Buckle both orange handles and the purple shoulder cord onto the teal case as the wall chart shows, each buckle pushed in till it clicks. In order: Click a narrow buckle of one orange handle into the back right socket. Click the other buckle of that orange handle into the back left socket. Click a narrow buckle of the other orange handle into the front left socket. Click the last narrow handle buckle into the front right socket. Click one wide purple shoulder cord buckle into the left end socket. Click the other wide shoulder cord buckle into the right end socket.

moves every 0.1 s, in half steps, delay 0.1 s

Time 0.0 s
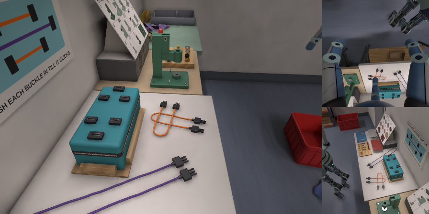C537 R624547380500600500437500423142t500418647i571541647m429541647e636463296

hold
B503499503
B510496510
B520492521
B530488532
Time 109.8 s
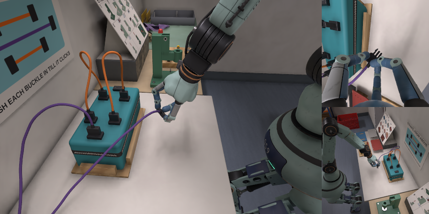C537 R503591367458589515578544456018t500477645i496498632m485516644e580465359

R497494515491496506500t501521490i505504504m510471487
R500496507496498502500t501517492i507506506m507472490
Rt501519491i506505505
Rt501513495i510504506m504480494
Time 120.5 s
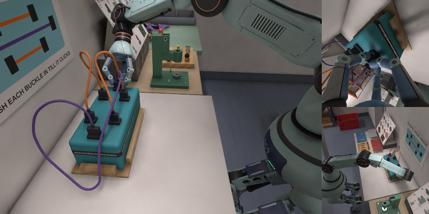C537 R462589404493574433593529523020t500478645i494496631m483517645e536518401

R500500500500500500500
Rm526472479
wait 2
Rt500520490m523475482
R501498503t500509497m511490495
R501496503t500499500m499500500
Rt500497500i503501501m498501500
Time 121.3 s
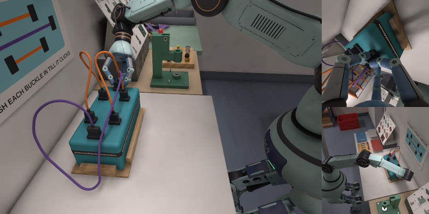C537 R462589404493574433593529523020t500477645i494496632m482517646e536518401

Rt500496499i504503501m496502499
R500496500t500487500i523514509m488503500
R500498500t500486501i528516512m486502500
Rt500492501i527516511m491500501
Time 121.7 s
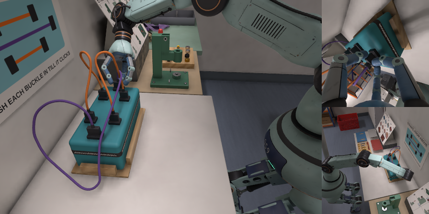C537 R462588405493574433593529523030t500469645i505503637m475519646e536517401

Rt500499501i518511507m497498501
Ri511506503
Ri511506503
R501500503i512507504
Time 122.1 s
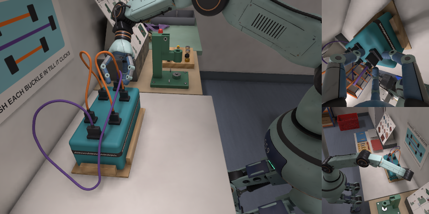C537 R462588405493574433593530523049t500464647i522513644m469518647e536517401

R500494507i513508504
R501482517
R503464525i501501500
R509442530i497498499
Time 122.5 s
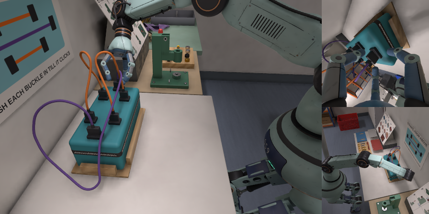C537 R463585407493574433593529523058t500465647i535520648m470518647e537518402

R516422527
R525410521
R531406515
R531422508500498500500
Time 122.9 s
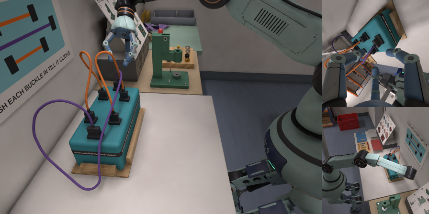C537 R467568413493574433593530523056t500465647i531518647m470518647e540513403

R525446502
R514470500
R504490500
hold
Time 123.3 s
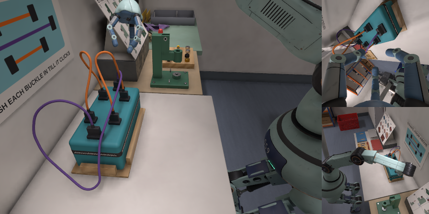C537 R471557413493574434592530524055t500465647i531518647m470518647e544506402

hold
hold
hold
hold
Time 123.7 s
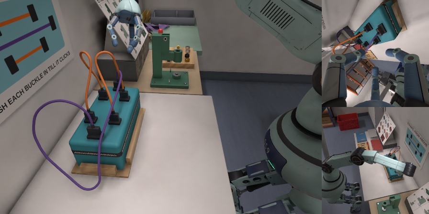C537 R471557413494574433592530524055t500465647i531518647m470518647e544506403

hold
hold
hold
hold
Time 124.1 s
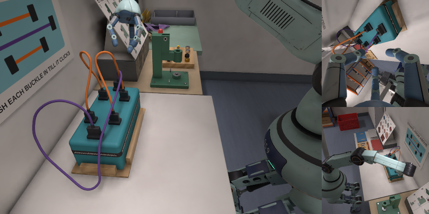C537 R471557413494574433592530524055t500465647i531518647m470518647e544506403

done
